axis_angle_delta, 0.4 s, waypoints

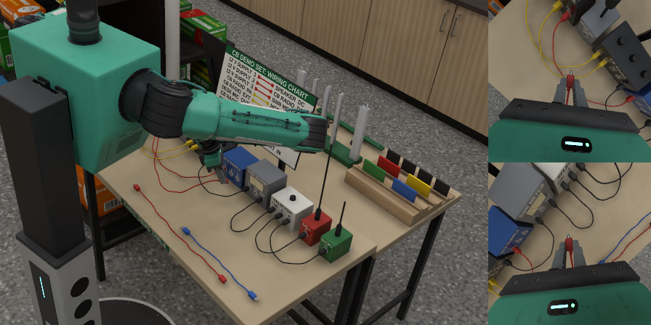R 415 -163 163, 21 -27 -94, -79 -62 0, 14. L 497 194 163, 31 16 -94, 45 -89 0, 14. Base. Camera -738 -1046 1335, 65 46 -60, 61 -79 7

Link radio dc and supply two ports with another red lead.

right position: 8.5 6.1 -6.3; rotation: 0.01 -0.01 1.00 25.7; gripper: 0.0
left position: 5.2 -8.2 -6.3; rotation: -0.01 0.01 -1.00 25.1; gripper: 0.0
base: 0.0 0.0 0.0
